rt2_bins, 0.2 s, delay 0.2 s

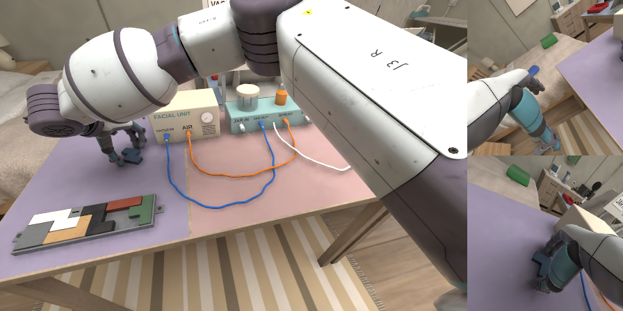R 791 179 823, 2 -1 -100, 86 -51 2, 70, tips 21 13 153, 30 103 155, 6 104 155. L 721 570 983, 2 0 -100, -100 9 -2, 119, tips 21 14 152, 30 -128 154, 6 -130 155. Camera 257 -24 1234, 70 -21 -69, -29 -96 0

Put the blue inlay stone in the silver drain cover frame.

0 128 128 128 128 128 128 113 128 131 128 128 125 128 128 126 128 128 128 128 128 128 128 1 128 128 128 128 128 128 128 128 128
